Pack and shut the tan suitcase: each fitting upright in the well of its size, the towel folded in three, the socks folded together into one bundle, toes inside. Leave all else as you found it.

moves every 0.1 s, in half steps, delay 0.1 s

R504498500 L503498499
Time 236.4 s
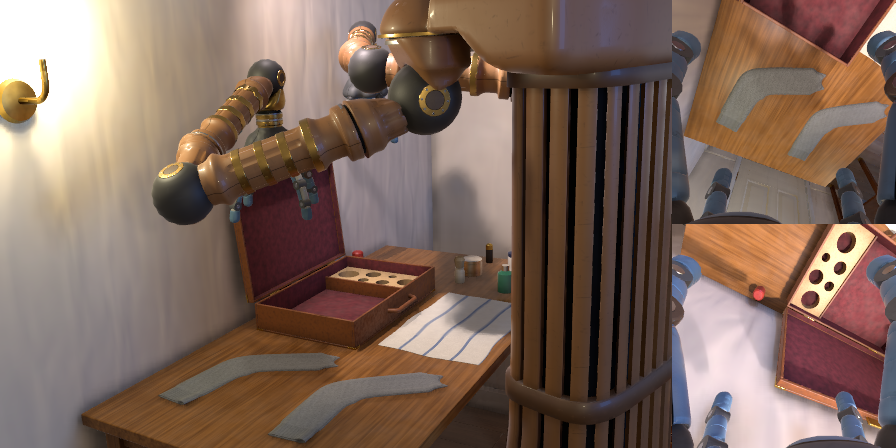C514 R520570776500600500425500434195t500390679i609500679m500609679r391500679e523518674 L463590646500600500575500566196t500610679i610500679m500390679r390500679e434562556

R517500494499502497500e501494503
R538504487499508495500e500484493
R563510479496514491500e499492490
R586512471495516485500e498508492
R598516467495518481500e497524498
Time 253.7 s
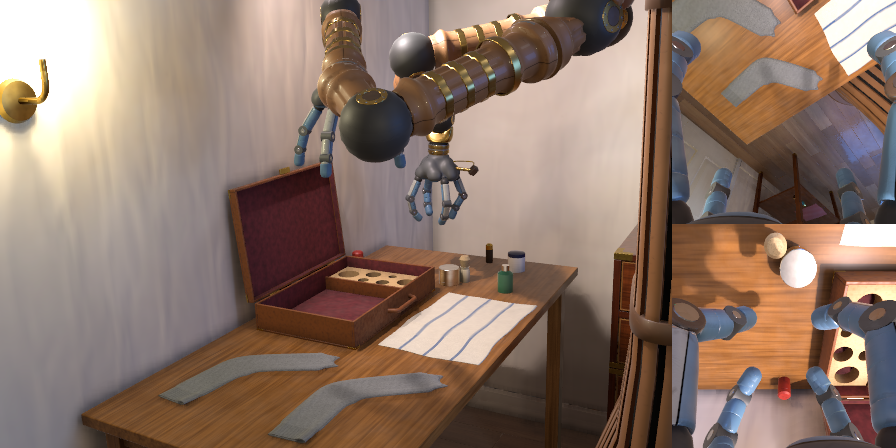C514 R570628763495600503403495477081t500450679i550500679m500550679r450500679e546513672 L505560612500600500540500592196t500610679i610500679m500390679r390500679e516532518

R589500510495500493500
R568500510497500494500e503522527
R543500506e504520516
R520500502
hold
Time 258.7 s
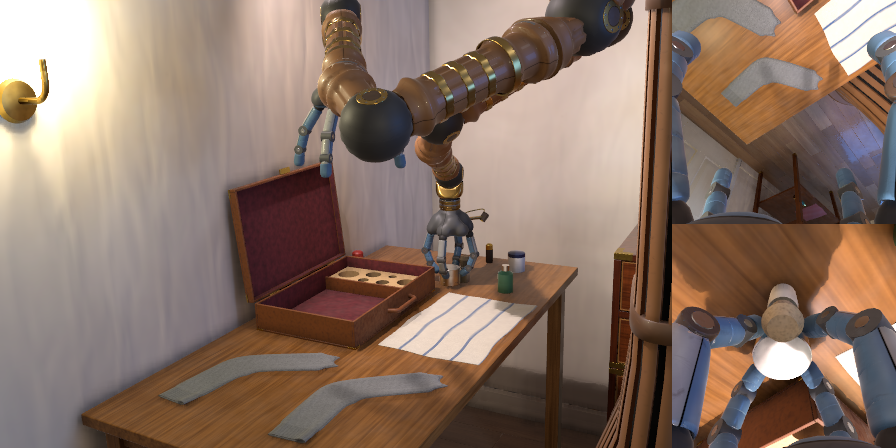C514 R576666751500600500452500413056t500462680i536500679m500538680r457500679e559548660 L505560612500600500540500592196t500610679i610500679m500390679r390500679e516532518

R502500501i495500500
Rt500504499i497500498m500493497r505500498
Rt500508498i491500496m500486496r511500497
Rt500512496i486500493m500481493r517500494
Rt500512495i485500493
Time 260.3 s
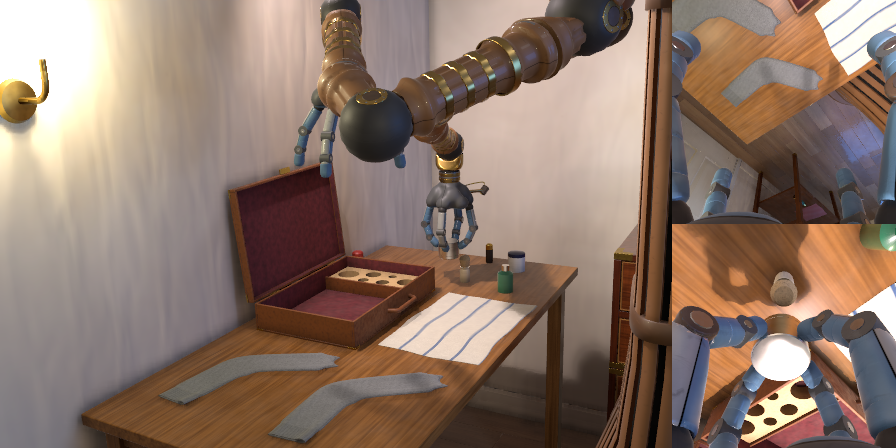C514 R576644751500600500452500413053t500463678i532500678m501536679r459500679e555537657 L505560612500600500540500592196t500610679i610500679m500390679r390500679e516532518

R503470502
R503490502
hold
hold
R493482492 L504502505506498494500t500497500i497500500m500503500r503500500e502490492
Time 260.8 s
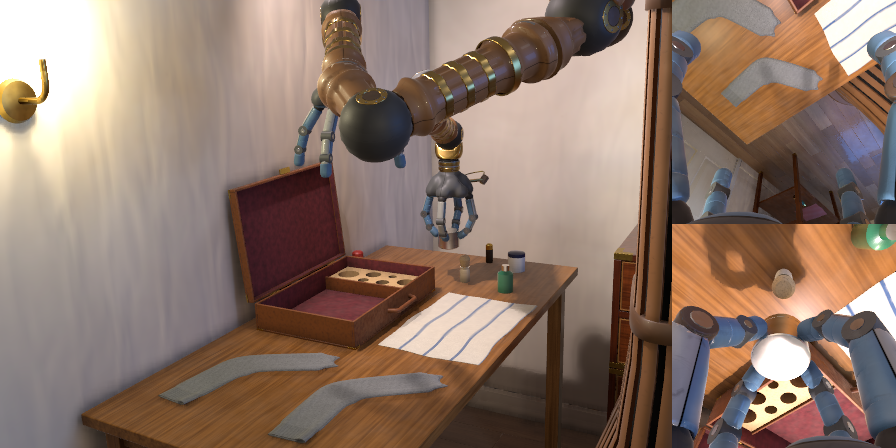C514 R576639751500600500452500413053t500463678i532500678m501536679r459500679e554533656 L505560612500600500540500592196t500610679i610500679m500390679r390500679e516532518

R481460482 L504508509512498488500t500492500i491500500m500509500r509500500e507480476
R467438469 L502512513517496482500t500488500i488500500m500512500r512500500e512478468
R459426460i487501494m499482492r516499494 L504516516521494475500t500490500i489500500m500511500r511500500e516482465
R455420458 L503518518525494473500t500493500i489500500m500511500r511500500e518484464
R454422455 L502520520525494473500t500495500i489500500m500511500r511500500e519492467
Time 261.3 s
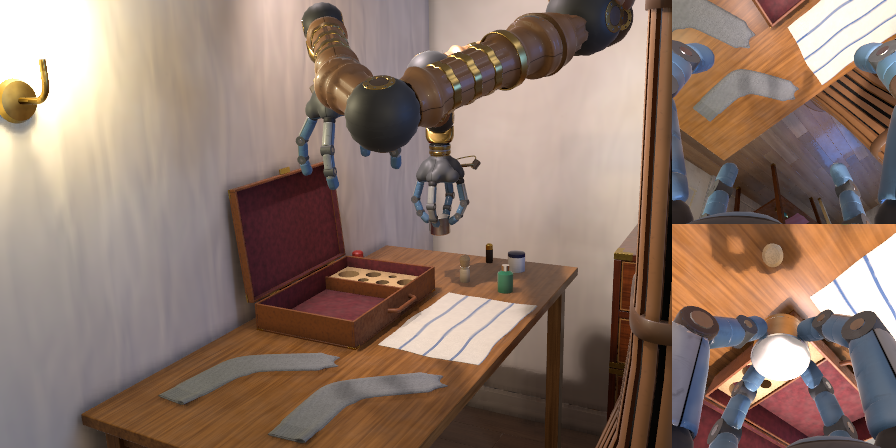C514 R568624743500600500452500413053t500463678i532500678m500536679r459500679e553523647 L505564616516598514535481592173t500596679i596500679m500404679r404500679e519528511

R454426448 L504520521525492473500t500495500i489500500m500511500r511500500e522522478
R456432444 L506520522525492473500t500493500i489500500m500511500r511500500
R459440444495500501500 L504520521527494474500t500492500i489500500m500511500r511500500
R461450443487500506500 L504520521526494476500t500492500i489500500m500511500r511500500
R468462451480500511500t500512495i488501495 L503520523524492475500t500491500i488500500m500512500r512500500
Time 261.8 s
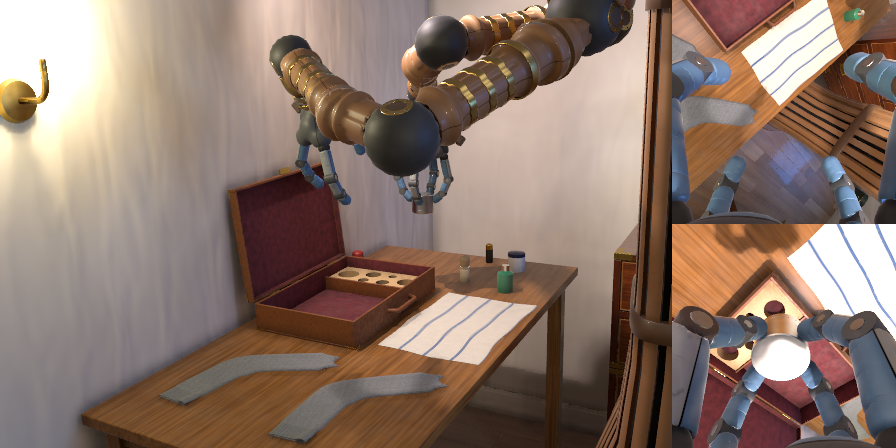C514 R555605727499600498451498413053t500463678i532500678m500536679r459500679e557505631 L506569622539584538521452585144t500586679i578500679m500422679r422500679e525536507

R474470457472498516500 L505522524522494474500t500491500i488500500m500512500r512500500
R477474459468500519500e481454540 L505522524522494474500t500491500i488500500m500512500r512500500
R477476459467500520500e482464543 L506522522524494475500t500491500i488500500m500512500r512500500
R476476449467500520500e485460538 L507522520524494475500t500490500i489500500m500511500r511500500
R472474440467500520500 L507522520524492475500t500488500i495500500m500505500r505500500
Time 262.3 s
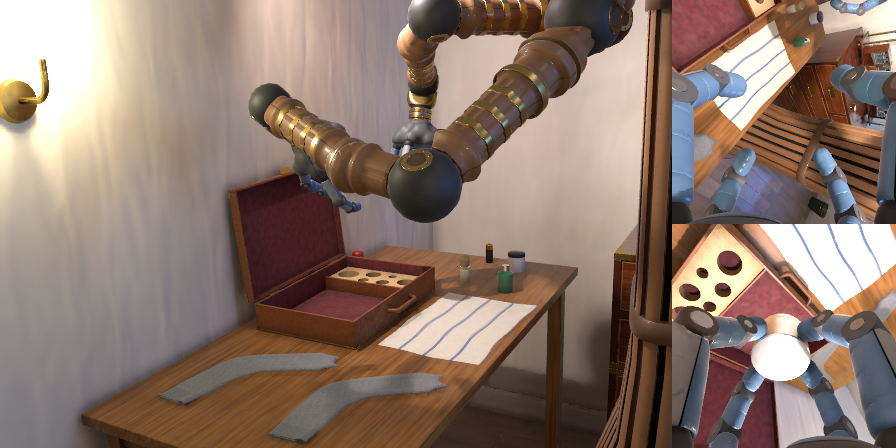C514 R546598713483595472454468417053t500463678i532500678m501536679r459500679e554491636 L507575629555561557501431573112t500571679i560500679m500440679r440500679e533554510

R468472435467500520500 L507522520522492474500t500488500i496500500m500504500r504500500
R467474434468500519500 L507524520522494474500t500497500
R467472434468500519500 L506522522524494475500t500495498i488500497m500512497r512500497
R467474434467500520500 L505522524524494475500t500497500i499500500m500501500r501500500
R468474433467500520500 L507522525522494474500t500495500
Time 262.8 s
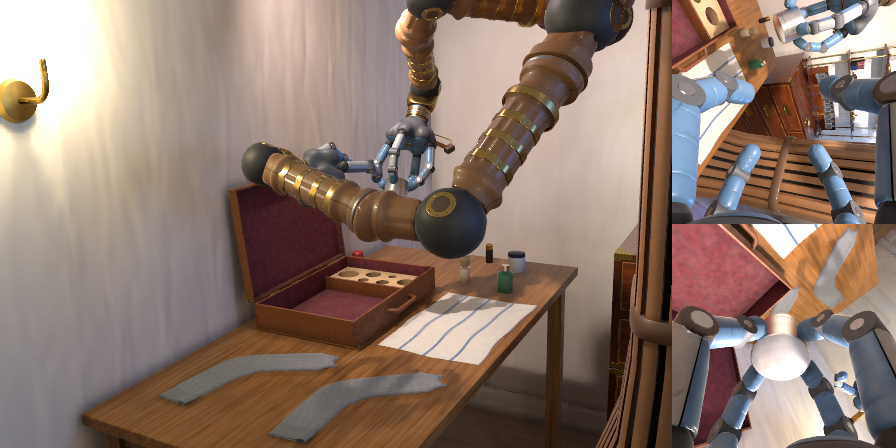C514 R536590694467578447463438431053t500463678i532500678m501536679r459500679e553480643 L508580635563531572477419554089t500558678i550500678m500450678r450500678e543571517

R468474433469500521500e497488517 L508524523522494474500t500500501i502500501m500498501r498500501
R468474433469500521500 L509524521524494475500t500498500i502500500m500498500r498500500
R469474434468500519500 L508522523524494475500
R476478446475500515500i489501496m498482492 L508522523522494474500
R483486465481500512500 L508522523522494474500
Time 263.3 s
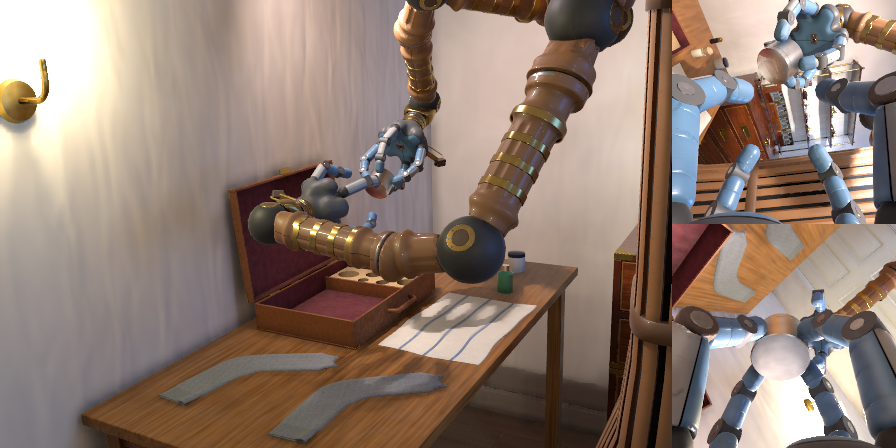C514 R525582674455553428476416452053t500463678i532500678m501536679r459500679e552475648 L509586641562497578453418534089t500555679i554500679m500446679r446500679e553585528

R492492482 L507522525525494473500
R500496496496500502500 L508522526524494475500
L511522525522494474500
L509522521522494474500
L508518518518494481500
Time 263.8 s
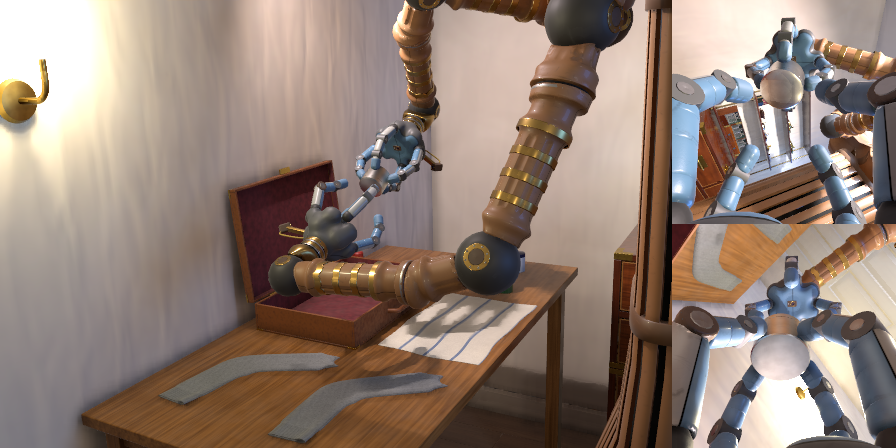C514 R523581670453547425480412457053t500463678i532500678m500536679r459500679e552474649 L510592647552464577432428513089t500555679i554500679m500446679r446500679e562596542

L507512516513496486500
L505504507507498492500
hold
hold
hold
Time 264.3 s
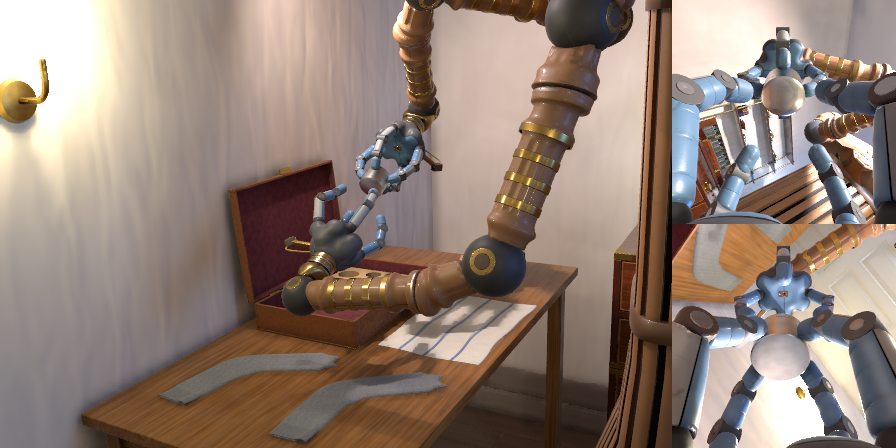C514 R523581670453547425480412457053t500463678i532500678m500536679r459500679e552474649 L510594650546453575425434505089t500555679i554500679m500446679r446500679e566599548

hold
hold
L505498503
L507496504
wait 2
L510492510
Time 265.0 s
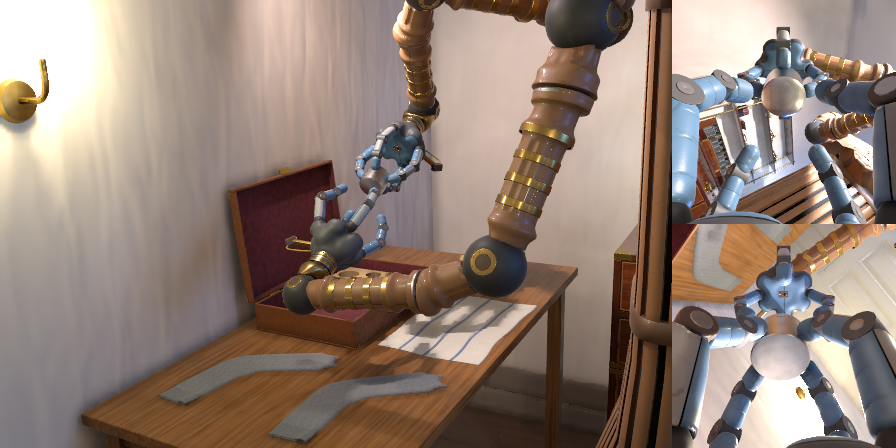C514 R523581670453547425480412457053t500463678i532500678m500536679r459500679e552475649 L511593650547453575425434505089t500555679i554500679m500446679r446500679e567599548

L515484525
L522478538500502500500
L525474545
L525474540
L522478534
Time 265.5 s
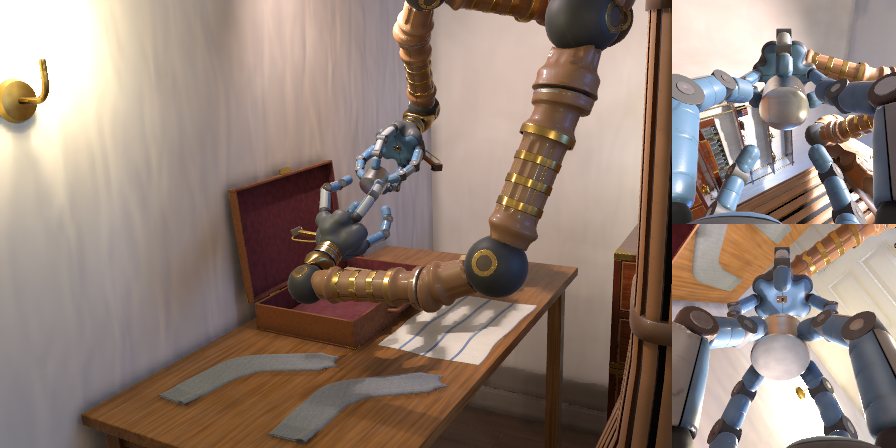C514 R523581670453547425480412457053t500463678i532500678m500536679r459500679e552475649 L515589657547453575425434506089t500555679i554500679m500446679r446500679e568600550

L518484524
L515488518
Rt501513494i490500496m497481492 L508492509
hold
hold
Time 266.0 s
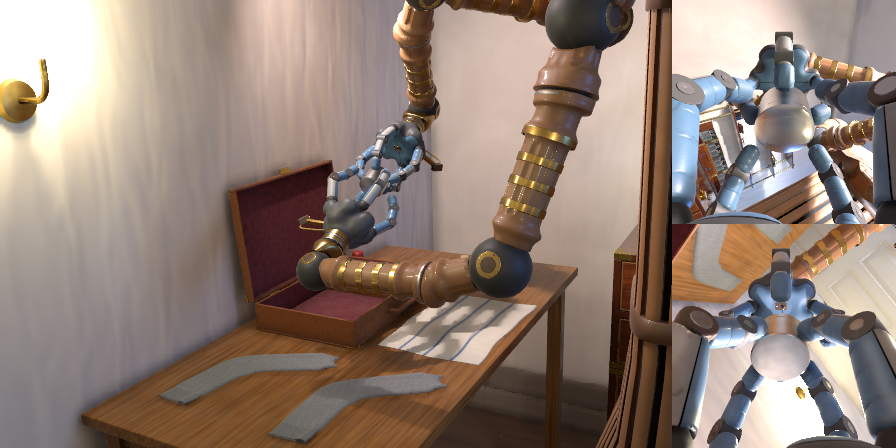C514 R523581670453547425480412457053t500463678i532500678m500535679r459500679e552474649 L518585664547453575425434506089t500555679i554500679m500446679r446500679e570601552

hold
Lt500497500i497500500m500503500r503500500
Lt500495500i495500500m500505500r505500500
Lt500495500
Lt500495500i495500500m500505500r505500500
Lt500495500i495500500m500505500r505500500
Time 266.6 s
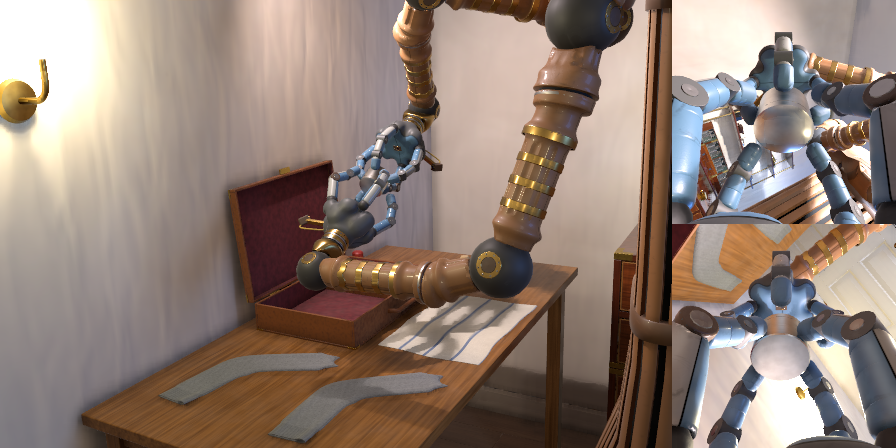C514 R523581670453547425480412457053t500463678i532499678m500535679r459500679e552474649 L518585664547453575425434506080t500549679i550500679m500450679r450500679e570601552

Lt500495500i495500500m500505500r505500500
Lt500495500i495500500m500505500r505500500
Lt500495500i495500500m500505500r505500500
Lt500495500i495500500m500505500r505500500
Lt500495500i495500500m500505500r505500500
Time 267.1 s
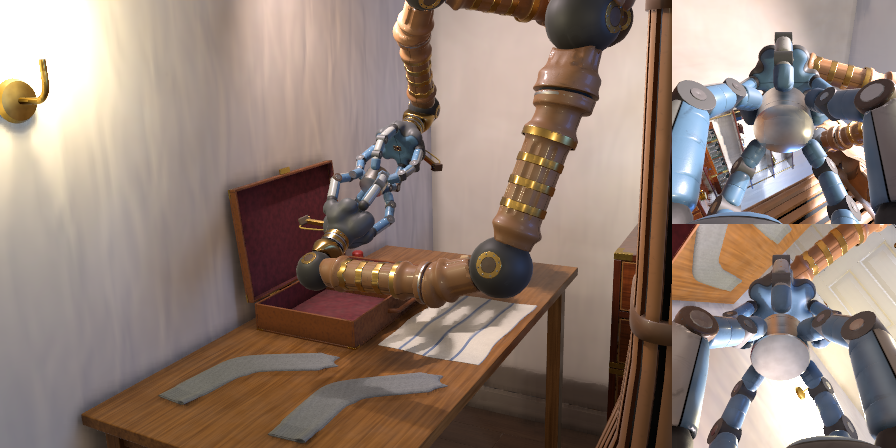C514 R523581670453547425480412457053t500463678i532499678m500535679r459500679e552474649 L518585664547453575425434506064t500541679i542500679m500458679r458500679e570601552

Lt500495500i495500500m500505500r505500500
Lt500499500i495500500m500505500r505500500
Lt500501500i501500500m500505500r505500500
Lt500496498i496500498m500503498r503500498
Lt500491497i489500496m500509496r509500496
Lt500487495i482500493m500514493r514500493
Lm500515494r515500494
Rt501510496i492501497m498486494r512499496
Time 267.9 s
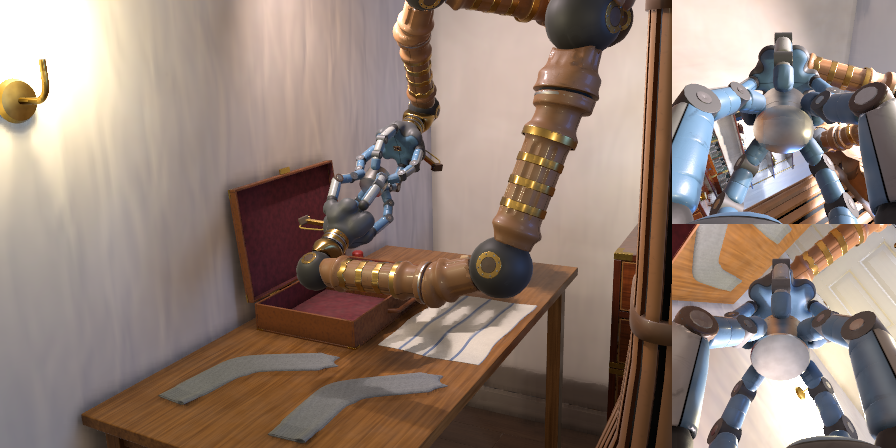C514 R523581670453547425480412457054t500463678i532499678m500536679r459499679e552474649 L518585664547453575425434506053t500537678i538500679m500464678r464500678e570601552

Rt500503499i497500499m499495498r504500499
Rt500499500i501500500m500501500r499500500 Li483501493
Rt500499500i501500500m500501500r499500500
Rt500499500i502500500m500502500r499500500
Rt500498500i502500500m500502500r498500500
Rt500495500i507500500m500507500r495500500
Rt500488500i515500500m500512500r490500500
Rt500491500r492500500
Ri509501500r497500500
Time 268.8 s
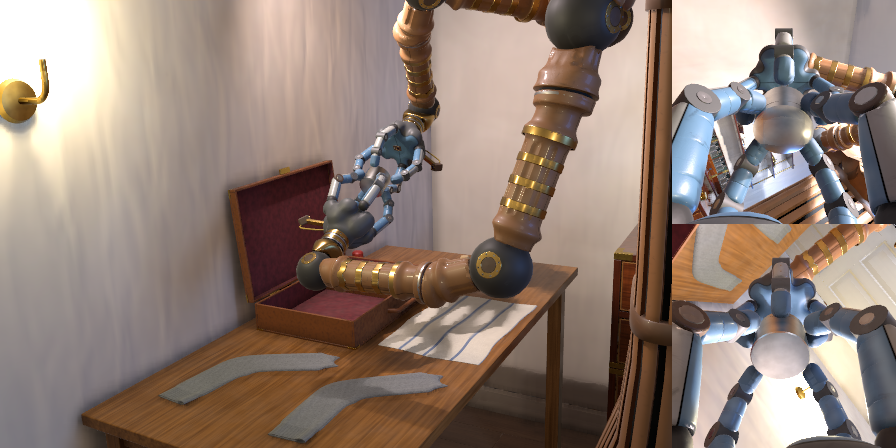C514 R523581670453547425480412458075t500452679i544499679m500546679r450499679e552474649 L518585664547453575425434506053t500537678i538500679m500464678r464500678e570602552

Rr501501500
hold
hold
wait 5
R504498505 Li483502493
R512490516
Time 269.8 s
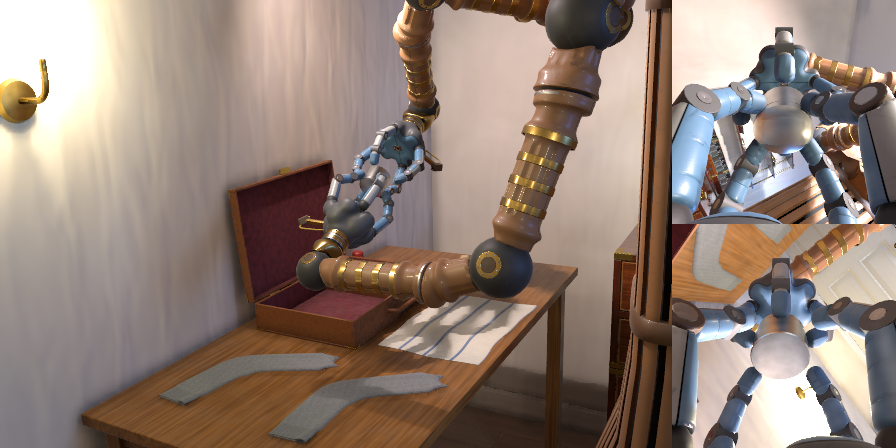C514 R523581671453547425480412458081t500450679i550500679m500550679r450500679e552474649 L518585664547453575425434506053t500537678i538500679m500464678r464500678e570601552

R521482531
R532478549
R538478562500500500500e488482565
R537490559503504495500e492476562 L501504505497502505500
R531506550508510491500 L500510512490504513500
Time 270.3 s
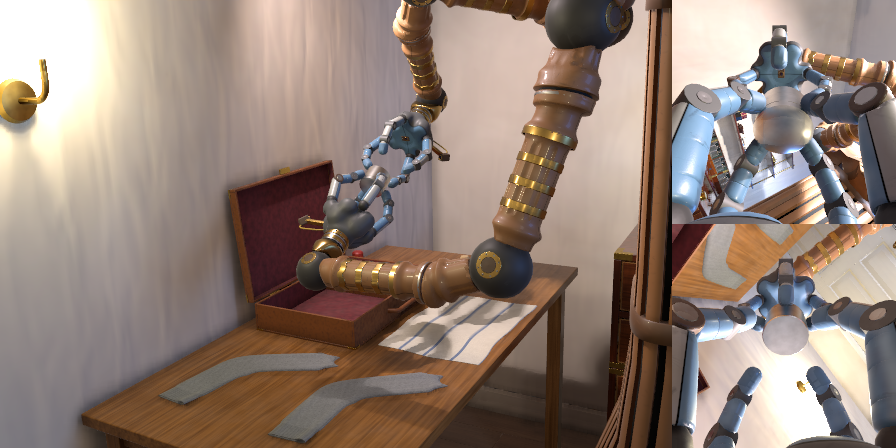C514 R530576682453548426479412457081t500450679i550500679m500550679r450500679e550472658 L518585664547454575426433506053t500537678i538500679m500464678r464500678e570601552

R528520544513518486500 L495514513485506521500e441472482
R528528544517522482500 L494518515482506527500e429462482
R531534550519524479500 L493520517481506528500
R535540555519524479500e498520487 L494520518478508529500
R536542561518524481500e495540476 L495520520478508529500
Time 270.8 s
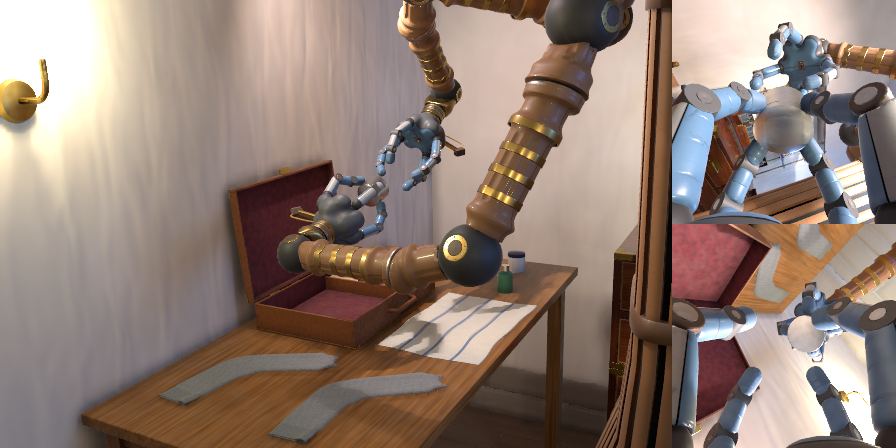C514 R538584696449565443457424452081t500450679i550500679m500550679r450500679e550471661 L516592668560477577443421521053t500537678i538500679m500464678r464500678e556594549

R535542562519524479500 L496520523478506529500
R535540560521524480500 L497520521478506529500
R534540557520526482500 L495520520479508527500
R534542557519526479500 L493520519479508527500
R533542559519524479500 L495520520480506530500
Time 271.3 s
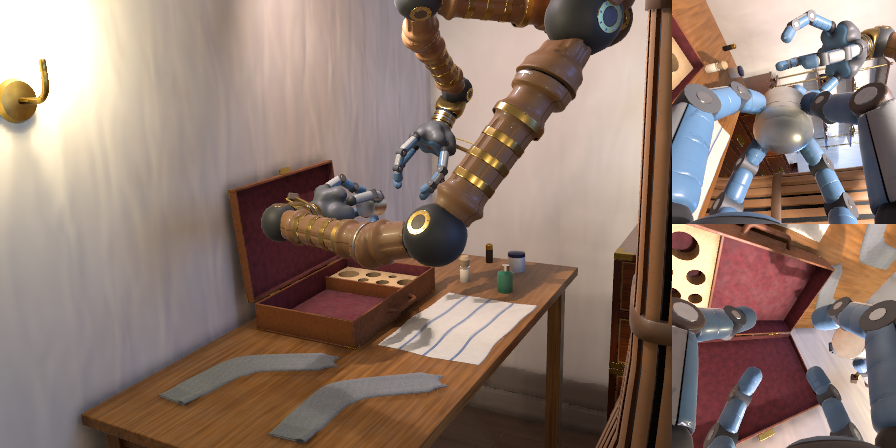C514 R547597714453582468433443453081t500450679i550500679m500550679r450500679e549480657 L514599674568510573468415541053t500537678i538500679m500464678r464500678e541584548

R532540560521524480500 L495520520480506530500
R533542559521526480500 L495520520478508529500
R533542559521526480500 L497520521478508529500e450452515
R533542559519524479500 L497520521480506530500e453452514
R532542560519524479500 L498520520481506528500
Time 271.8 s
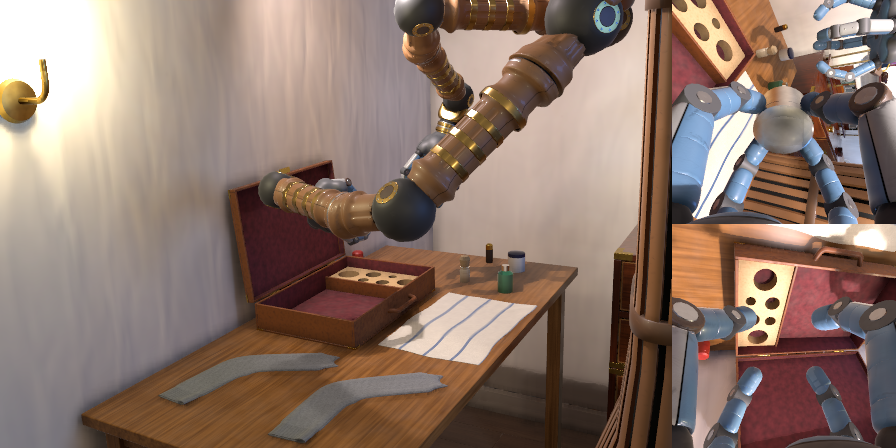C514 R556609731466594493413466463081t500450679i550500679m500550679r450500679e549488653 L512607679566542562496420559053t500537678i538500679m500464678r464500678e528573550

R531542558521524480500 L498518520479508527500
R525534545516520484500 L498518520478508529500
R519524532512514488500 L496518519480506530500
R511512518 L499518518480508530500
R504504505504502498500 L500518516480508530500
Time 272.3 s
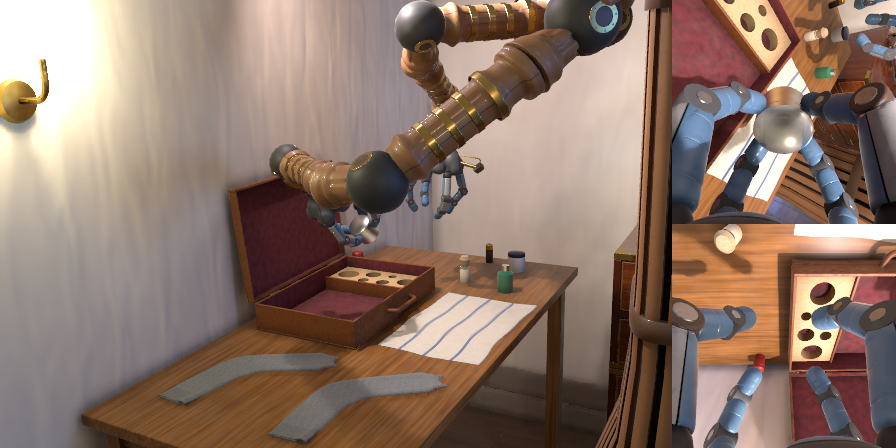C514 R563618744480598510404483476081t500450679i550500679m500550679r450500679e549496652 L510614684554569547521435573053t500537678i538500679m500464678r464500678e518561555

L500518516480508530500e466454538
L499522518481508528500e469454545
L495540525479506527500
L492558534478506529500
R503500502 L491570536480508530500
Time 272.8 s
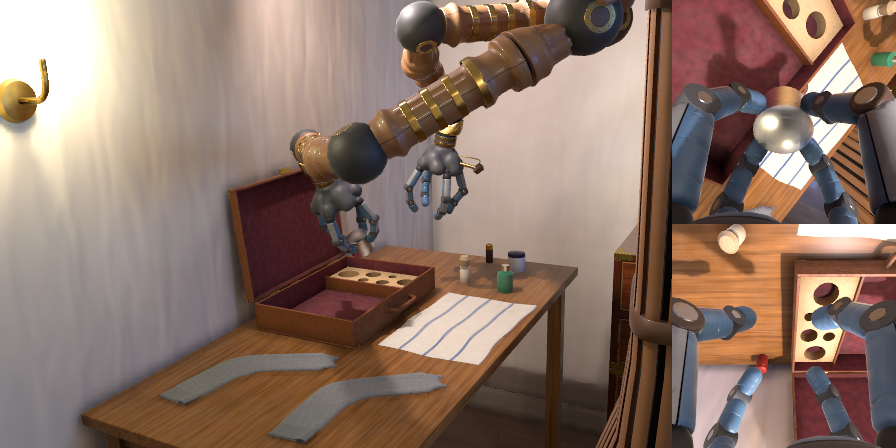C514 R563618744481598512404484476081t500450679i550500679m500550679r450500679e549497650 L508624689536589528541458581053t500537678i538500679m500464678r464500678e510550567

L492574534480508530500e497486584
L495574529480508530500e503488587
L494568526480508530500e510490587
L498554520480508530500
L501546514483508529500
